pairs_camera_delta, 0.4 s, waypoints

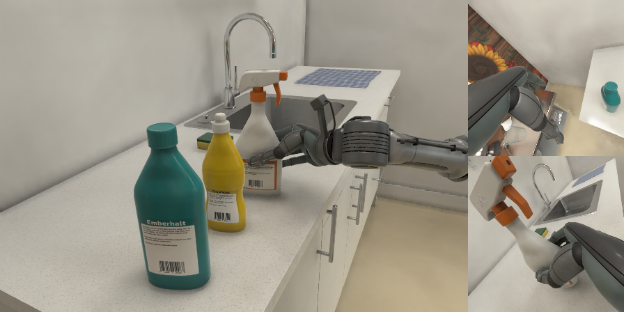R 53 -5 788, -86 34 38, 24 -39 89, 50, tips 17 23 148, 24 90 149, 4 91 149, -15 91 144, -33 88 130. L -21 -141 241, 4 92 39, 95 -15 26, 114, tips 18 13 147, 25 -124 148, 5 -124 149, -15 -125 145, -33 -123 122. Camera 1308, -4 -92 -39

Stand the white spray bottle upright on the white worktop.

R: position x=+1 y=+3 z=+1 grip=-15 thumb thumb_x=+4 thumb_y=+32 thumb_z=-9 index index_x=+0 index_y=-20 index_z=-5 middle middle_x=+1 middle_y=-9 middle_z=-2 ring ring_x=+0 ring_y=-4 ring_z=-1 little little_x=+0 little_y=+0 little_z=+0 | L: position x=+0 y=+0 z=+0 rotation rx=+0.0 ry=+0.0 rz=+0.1
